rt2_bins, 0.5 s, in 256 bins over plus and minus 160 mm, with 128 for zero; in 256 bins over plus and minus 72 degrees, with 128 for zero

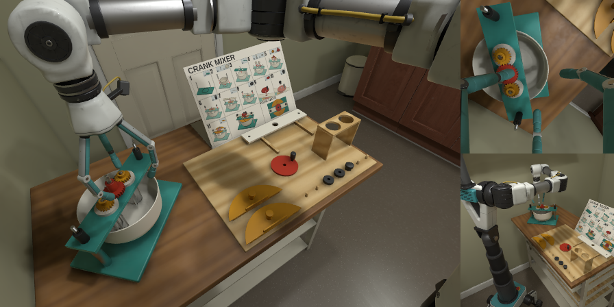R 584 -59 228, 1 0 -100, -91 40 -1, 86, tips 0 -49 200, 42 24 199, -43 25 200. Base. Camera 216 132 616, 35 -62 -70, -89 -45 -5

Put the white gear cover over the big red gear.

0 100 37 110 128 128 126 128 128 128 128 128 128 128 128 128 128 128 128 128
